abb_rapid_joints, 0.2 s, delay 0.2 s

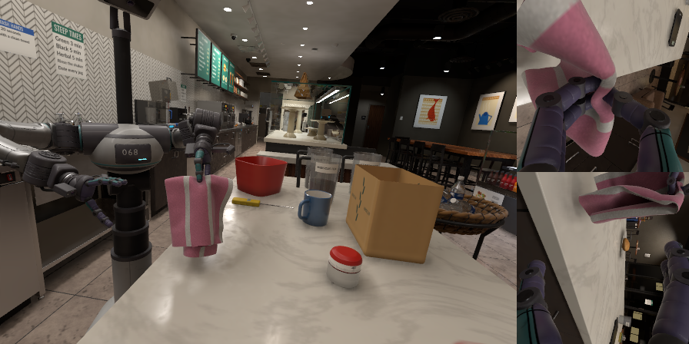R joints 109 50 58 103 2 7 -82, 471 -107 982, 72 62 -31, 22 22 95, 83, tips 0 -50 96, 8 49 97, -8 49 97. L joints 104 -1 78 21 114 48 -20, 580 32 1046, 68 -38 -63, 46 -46 76, 0, tips 0 4 94, 8 -5 95, -8 -5 95. Torso joints 278. Camera 1007 -164 1176, -76 61 -22, 61 79 8
T_ROB_R: MoveAbsJ [109.2,49.6,58.1,102.5,1.6,7.1,-81.8], vmax, fine, tool0;
T_ROB_R: g_MoveTo 83.2;
T_ROB_R: Set_thumb [0.0,-49.9,96.0];
T_ROB_R: Set_index [7.6,49.1,96.9];
T_ROB_R: Set_middle [-7.6,49.1,96.9];
T_ROB_L: MoveAbsJ [104.1,-1.1,78.0,20.8,114.5,48.5,-20.3], vmax, fine, tool0;
T_ROB_L: g_MoveTo 0.0;
T_ROB_L: Set_thumb [0.0,4.0,93.6];
T_ROB_L: Set_index [7.6,-5.2,95.1];
T_ROB_L: Set_middle [-7.6,-5.1,95.4];
Set_torso [278.4];

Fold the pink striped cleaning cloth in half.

T_ROB_R: MoveAbsJ [109.2,49.6,58.1,102.6,1.6,7.1,-81.8], vmax, fine, tool0;
T_ROB_R: Set_thumb [0.0,-49.5,96.0];
T_ROB_R: Set_index [7.6,49.0,96.9];
T_ROB_R: Set_middle [-7.6,49.0,97.0];
T_ROB_L: MoveAbsJ [104.1,-1.0,78.0,20.9,114.5,48.4,-20.2], vmax, fine, tool0;
T_ROB_L: Set_thumb [0.0,-5.3,88.0];
T_ROB_L: Set_index [7.6,2.9,91.0];
T_ROB_L: Set_middle [-7.6,3.3,91.2];
